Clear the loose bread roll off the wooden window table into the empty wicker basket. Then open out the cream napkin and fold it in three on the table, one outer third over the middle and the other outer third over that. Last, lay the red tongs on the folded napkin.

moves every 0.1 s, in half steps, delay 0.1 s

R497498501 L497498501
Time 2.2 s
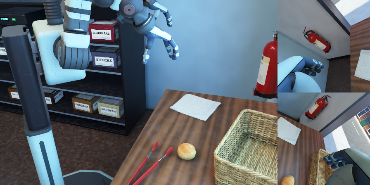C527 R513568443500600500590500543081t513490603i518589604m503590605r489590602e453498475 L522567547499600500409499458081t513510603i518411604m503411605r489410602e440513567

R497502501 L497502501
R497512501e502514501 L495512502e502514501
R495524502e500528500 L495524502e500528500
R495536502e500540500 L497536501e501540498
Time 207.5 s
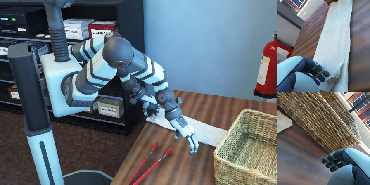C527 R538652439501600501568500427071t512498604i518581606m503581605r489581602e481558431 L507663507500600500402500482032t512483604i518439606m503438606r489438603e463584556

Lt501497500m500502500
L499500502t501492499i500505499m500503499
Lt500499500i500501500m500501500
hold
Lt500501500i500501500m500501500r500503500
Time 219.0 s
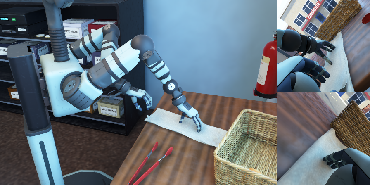C527 R552666491502600501580499440081t512489603i518587605m503590605r489590602e499568475 L499653506533594491409534524027t513480604i518441605m503441605r489441602e459577569

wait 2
R496512500t502500500
R499508502
R508508512
R518508523
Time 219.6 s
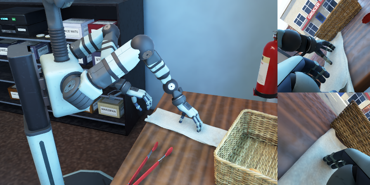C527 R553666492502600500580499440081t513489603i518587605m503590605r489590602e499569476 L499653506533594491409534524027t513480604i518441605m503441605r489441602e459577569

R521506531m502499501
R523506532
R523506532
R523506532
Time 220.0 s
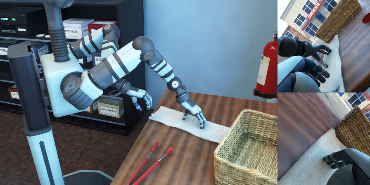C527 R558666498502600500580499440081t513490603i518588605m503591605r489590602e500572482 L499653506533594491409534524027t513480604i518441605m503441605r489441602e459577569

R523506532m501498501
R523504532
R520504529
R515504524m501497501
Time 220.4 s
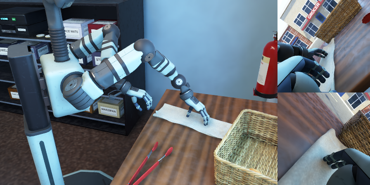C527 R563666504502600501580499440081t513490603i518588605m504591605r489590602e500575486 L499653506533594491409534524027t513480604i518441605m503441605r489441602e459577569

R509498515
R500488504
R495468496t499500500
R490450484t499502501i500499500m500498500r500498500 L497498501
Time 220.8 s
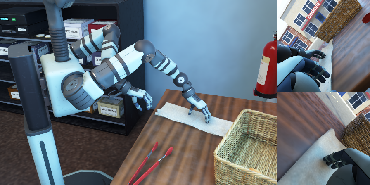C527 R564664506501600501581500441081t514489603i518588605m504588606r489590602e500575488 L500653506533594491409534524027t513480604i518441605m503441605r489441602e459577569

R480450458500502500500m499499499 L503498508502498505500
R470460431t500503501i500499500m499500499r500499500 L510498516501496512500
R466468414500502500500t500501500m499502499r500498500e491458419 L516498518502494514500
R465470407t500506502i500499500m500499500r500496500 L515498520502494514500
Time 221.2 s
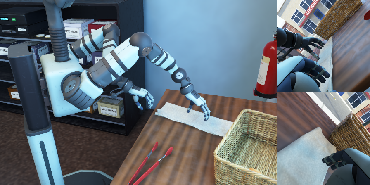C527 R559654493501600501580499440081t513492604i517583606m503588605r489587603e497565475 L502653509527596493406527522027t513480604i518441605m503441605r489441602e459577572

R461474406500502500500t500503500i500504499r500500499 L515498520502494514500
R461476408t500503500i500501499m500495500r500498500 L515498520504494515500
R459484407499504502500r500498500 L518500523503494517500
R458494404t499501500i500498499m500496500r500496500 L520502524503492519500
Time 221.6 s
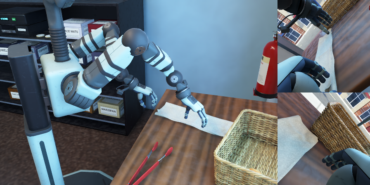C527 R553650475502600501579499439075t513496604i517583606m504584605r489585602e493559460 L505653513517598497403517519027t513480604i518441605m503441605r489441602e458577575

R459504407500502500500t500505501i500501500m500499500 L522504525504490521500
R456508408500504500500t500502500i501500500m500499500r500499500 L522504525504490521500e505512504
R454510407t500502500i500498500r500499500 L522504525504490521500
R457508415499502502500t500505500i500495500m500498500 L522504525502492521500
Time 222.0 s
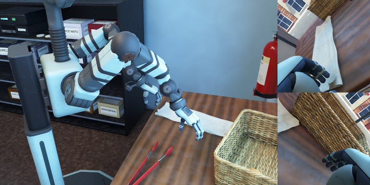C527 R543651451501600501577500437070t513499605i518581606m504582605r489582602e484557437 L510655519499600500401499511027t513480604i518441605m503441605r489441602e459578577

R471504447t500499500i500499500m500499500 L512502517501494513500
R490500484i500501500
hold
hold
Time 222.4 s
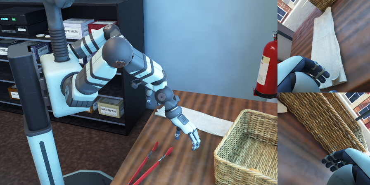C527 R540652444501600501577500436070t513498605i518580606m504581605r489581602e481558431 L512655521493600500401493508027t513480604i518441605m503441605r489441602e459579577

hold
hold
hold
R497498501 L498500499
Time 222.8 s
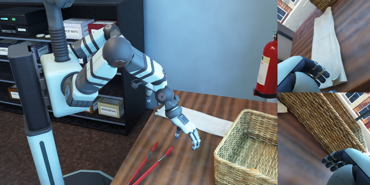C527 R540652444501600501577500436070t513498605i518580606m504581605r489581602e481558431 L512655520493600500401493508027t513480604i518441605m503441605r489441602e459579576

L498500499
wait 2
L514508498502490510500
L528520495502480521500
L525526494500482520500
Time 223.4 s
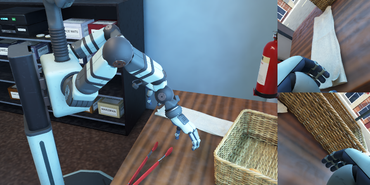C527 R540652444501600501577500436070t513498605i518580606m504581605r489581602e481558431 L514657520488599500401488503027t513480604i518441605m503441605r489441602e461581571

L513526495499486513500
L496520498
L484514497
L477510496500500500500
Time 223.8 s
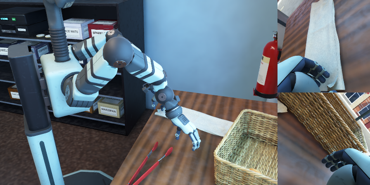C527 R540652444501600501577500436070t513498605i518580606m504581605r489581602e481558431 L516662519479598499402479495027t513480604i518441605m503441605r489441602e463584567

L478506495
L483506494
L486508496
L490510498
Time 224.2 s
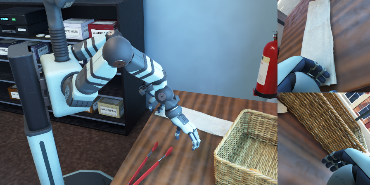C527 R540652444501600501577500436070t513498605i518580606m504581605r489581602e481558431 L512664517479598499402479495027t513480604i518441605m503441605r489441602e463585567

L494508499
L494504499
hold
hold
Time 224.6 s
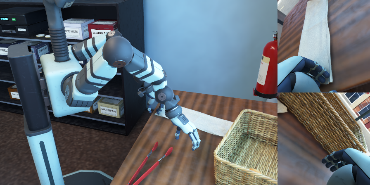C527 R540652444501600501577500436070t513498605i518580606m504581605r489581602e481558431 L511665517479598498402479495027t513480604i518441605m503441605r489441602e463585567

L497496501
L497486501
L495476502501502498500
L487464505500510491500
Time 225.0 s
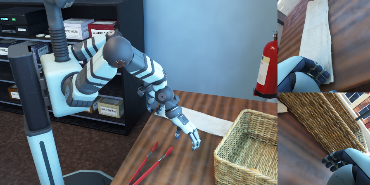C527 R540652444501600501577500436070t513498605i518580606m504581605r489581602e481558431 L511663517479598499402479495027t513480604i518441605m503441605r489441602e463584567

L476454509500518485500e484474539
L473450512499522482500e481474546
L475454511498522484500e480476544
L484470506498514490500
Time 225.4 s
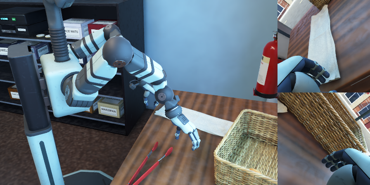C527 R540652444501600501577500436070t513498605i518580606m504581605r489581602e481558431 L507653519492600501401492510027t513480604i518441605m503441605r489441602e458577577

L492490503500504496500
L498498499
hold
hold
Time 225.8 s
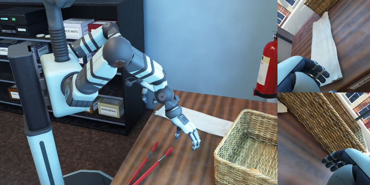C527 R540652444501600501577500436070t513498605i518580606m504581605r489581602e481558431 L506652519494600501401494512027t513480604i518441605m503441605r489441602e457577578

hold
L497500503
L498500505
hold
L497498501
hold
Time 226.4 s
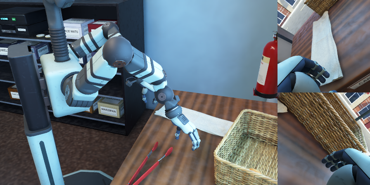C527 R540652444501600501577500436070t513498605i518580606m504581605r489581602e481558431 L506652520493600501401493512027t513480604i518441605m503441605r489441602e457577578

hold
R497496501 L497496501
R497488501e504496495 L497488501e501492498
R497476501e504484495 L497478501e503480499
R497466501e504470500 L497468501e503470499
R497458501e503462503 L497460501e501462498
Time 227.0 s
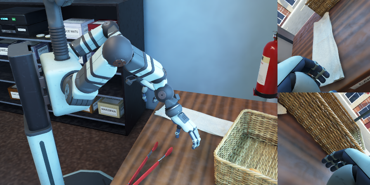C527 R540649444501600501577500436070t513498605i518580606m504581605r489581602e481556430 L506649520494600501401494512027t513480604i518441605m503441605r489441602e457574578

R497450501e497456501 L497450501e498456499
R497448501e496456500 L497448501e498456499
R496452498e500458500 L497452501e500460500
R496456498e504460502 L497456501e503460499
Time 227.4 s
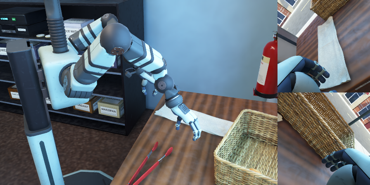C527 R540638444501600501577500436070t513498605i518580606m504581605r489581602e480544430 L506638520494600501401494512027t513480604i518441605m503441605r489441602e457562578

R497458501e504460502 L497460501e503460499
R497458503e504460502 L497460501e501460498
R497456501e504460502 L497456501e501460498
R497454501e502460501 L497454501e501458498
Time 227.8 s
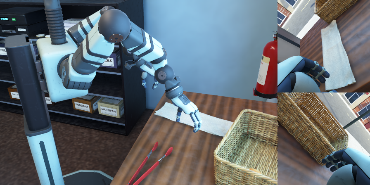C527 R540629444501600501577500436070t513498605i518580606m504581605r489581602e480535430 L506629520493600501401493512027t513480604i518441605m503441605r489441602e457553578

R497458501e504462502 L497458501e501462498
R497460501e504462502 L497460501e501462498
R497458501e504460502 L497458501e501462498
R497456501e504460502 L497458501e503462499
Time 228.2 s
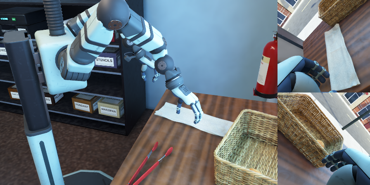C527 R540620444501600501577500436070t513498605i518580606m504581605r489581602e480526430 L506620520494600501401493512027t513480604i518441605m503441605r489441602e457544578

R497456501e504460502 L495458502e503460499
R497456501e504460502 L495456502e501460498
R497458501e504462502 L497458501e501462498
R497460501e504464502 L497460501e501464498
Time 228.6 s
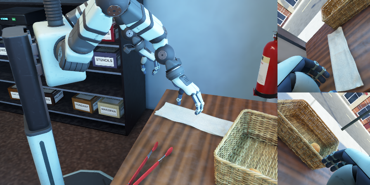C527 R540611444501600501577500436070t513498605i518580606m504581605r489581602e480517430 L506611520494600501401494512027t513480604i518441605m503441605r489441602e457535578

R497462501e504464502 L497462501e503464499
R496464500e506464501 L497466501e503466499
R496472500e511468500 L497474501e505470498
R497484501e510482502 L497484501e505482498
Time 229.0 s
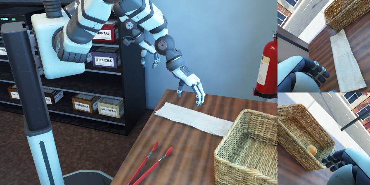C527 R540603444501600501577500436070t513498605i518580606m504581605r489581602e481509430 L506603520494600501401493512027t513480604i518441605m503441605r489441602e457527578

hold
hold
hold
hold
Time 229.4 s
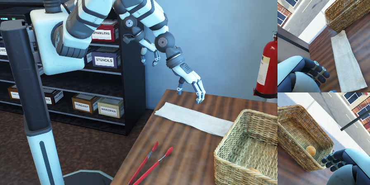C527 R540602444501600501577500436070t513498605i518580606m504581605r489581602e481508430 L506602520493600501401493512027t513480604i518441605m503441605r489441602e458527578

hold
R473524492500498500500t500499500i500501500 L483502523500498500500t500503500i500497500m500497500r500497500
R449552481500496500500r500501500 L470506546499496497500i500498500
R440564477500494500500 L464506554499494497500t500505500i500495500m500495500r500495500
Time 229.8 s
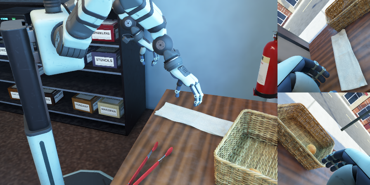C527 R535608441500600501578500437071t513497605i518581606m504581605r489582602e481511428 L504603524494600500401494511031t512482604i518439605m503439605r489439602e456526583

R442562478500494500500m500501500 L464506554499494497500t500502500i500498500m500498500r500498500
R443564476500494500500 L465508552501494498500t500504500i500496500m500496500r500496500
R443564476498494499500t500499500i500501500e509548465 L468508551501494498500t500502500i500499500m500499500r500498500e482508545
R445564477e509546465 L468508551500494496500t500505500i500496500m500496500r500495500
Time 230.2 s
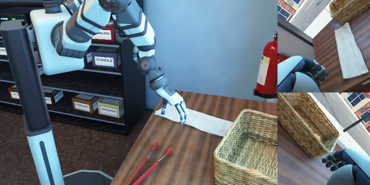C527 R524621437501600501580500440072t513497605i518582606m504582605r489582602e482516422 L497604535496600500400496507037t512485604i518436605m503435605r489435602e452526590

R443564476500496500500m500501500r500501500e514534484 L465510552t500502500i500499500m500499500r500499500
R442564478500494500500e521524503 L465508552501496498500t500504500i500496500m500496500r501496500
R440562477497494501500e522528501 L466508555501494498500t500501500i500499500m500499500r501499500
R440562477499494502500e504544476 L467508553499494497500t500504500i500496500m500496500r500496500
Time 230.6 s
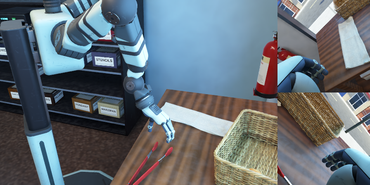C527 R511637431500600500583500444074t513496605i518583606m504583605r489583602e486526418 L490607547498600500400498502045t512489604i518432605m503432605r490431602e445528603

R445560477500496500500e499548469 L469506550499494497500t500507500i500493500m500493500r500494500
R468534483e499528482 L479504528t500508500i500492500m500492500r500493500
R487510494e500508496 Lr500495500
hold
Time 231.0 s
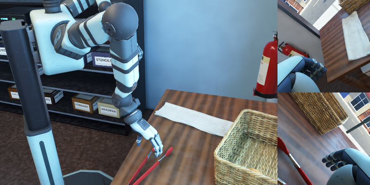C527 R504645427500600500584500445074t513496605i518583606m504583605r489583602e486532414 L486608554500600500400500500060t512497604i518425605m503424605r490424602e441529609

hold
hold
hold
R497498501
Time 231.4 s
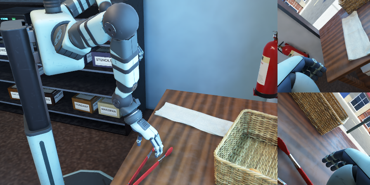C527 R504645427500600500584500445074t513496605i518583606m504583605r489583602e486532414 L486608554500600500400500500061t512498604i518424605m503424605r490424602e441529609

R499498502500498500500
L497498501
R497498501
hold
hold
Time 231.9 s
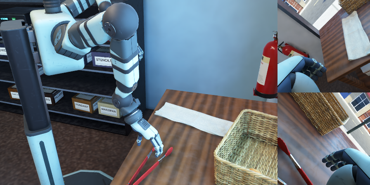C527 R504645428500600500584500446074t513496605i518583606m504583605r489583602e486532414 L486608554500600500400500500061t512498604i518424605m503424605r490424602e441529609

R499524502
R500548504
R500556504t500504501i500498500m500499500
R500552504t500501500i500499500
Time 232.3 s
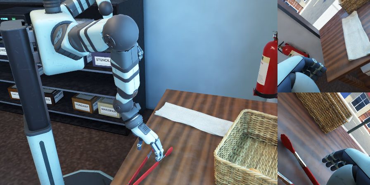C527 R505652428500600500584500446074t513496605i518582606m504583605r489583602e486539411 L486608554500600500400500500061t512498604i518424605m503424605r490424602e441529609

R499544502
R497532501t500498499i500501500
R497526503
R497524501
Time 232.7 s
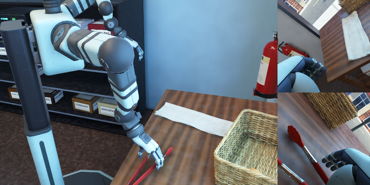C527 R505662429500600500584500446073t513497604i518582606m504582605r489583602e481554404 L486608554500600500400500500061t512498604i518424605m503424605r490424602e440529609

R497514501
R498504499
hold
hold
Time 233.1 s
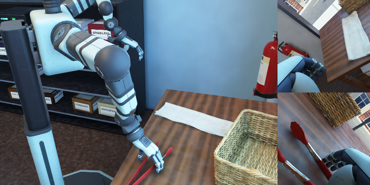C527 R505664429500600500584500446073t513496604i518582606m504582605r489583602e480556403 L486608554500600500400500500061t512498604i518424605m503424605r490424602e441529609

Rt500503500i500499500m500498500r500498500
Rt500507500i500496500m500495500r500495500
R496498500t500509500i500493500m500492500r500492500
Rt500510500i500491500m500490500r500490500
Rt500511500i500490500m500489500r500489500
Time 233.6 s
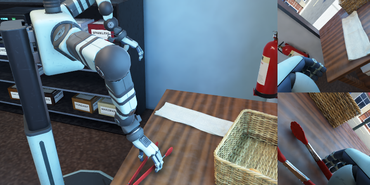C527 R505664429500600500584500446056t513505604i518575606m504574605r489575602e480556403 L486608554500600500400500500061t512498604i518424605m503424605r490424602e441529609

Rt500512500i500490500m500489500r500489500
Rt500511500i500490500m500489500r500489500
Rt500505500i500499500m500499500r500497500
Rt501517497i500494499m500498499
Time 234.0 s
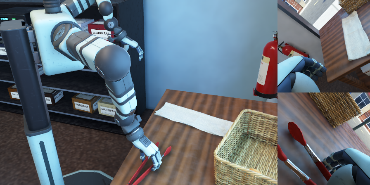C527 R505664429500600500584500446039t513513605i518566606m504564606r489563602e480556403 L486608554500600500400500500061t512498604i518424605m503424605r490424602e441529609

Rt503529491i499488497m500495497
Rt503530490i499484496m500491497
Rt502524490i499479494m500486496r500499500
R497496501t501514495i500480494m500489498r500496500
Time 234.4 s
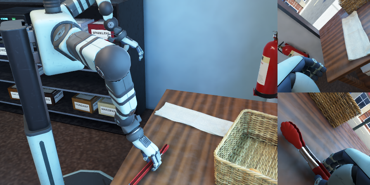C527 R505664429500600500584500446006t514538598i517556603m504557603r489564602e480556403 L486608554500600500400500500061t512498604i518424605m503424605r490424602e441529609

R497490501t500507498m500491499r500493500
R497482501t500504500i500487497m500494500r500490500
R499470502t500508497m500494499r500490500
R499458502t500513496r500492500
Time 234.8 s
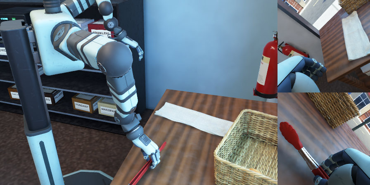C527 R505662429500600500584500446007t513533602i517551604m503553604r489556602e481554404 L486608554500600500400500500061t512498604i518424605m503424605r490424602e440529609

R497450501t501516493i500489496m500494498
R496450500t502519491i500488495m501494498r501495498e512446523
R496468498t502522489i500485494m501493497r501495498
R496486498t502523488i499484493m501492497
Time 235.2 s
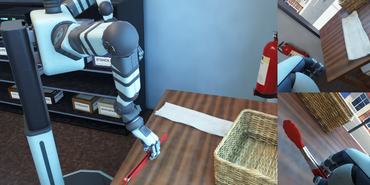C527 R505652429500600500584500446005t514533602i518551604m504551604r490550602e486541410 L486608554500600500400500500061t512498604i518424605m503424605r490424602e440529609

Rt501524488i499483493m500491497
hold
Rm500491496
hold
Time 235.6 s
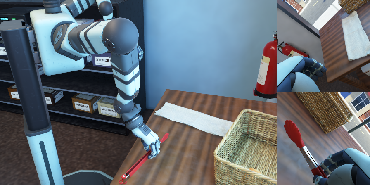C527 R505652429500600500584500446005t515533603i519551604m504550604r490550602e486541410 L486608554500600500400500500061t512498604i518424605m503424605r490424602e441529609

R507498514500492500500
R523498537500478500500
R534498551500468500500
R538498557500466500500
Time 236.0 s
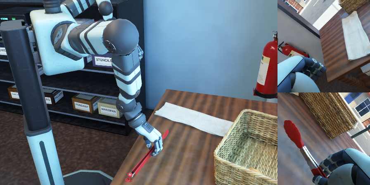C527 R510652435500600500591500459005t515533603i519551604m504550604r490550602e486542410 L486608554500600500400500500061t512498604i518424605m503424605r490424602e440529609

R537498559501466498500
R535498558501466498500
R536498556500466500500
R538498557500464500500t500524487m500490495
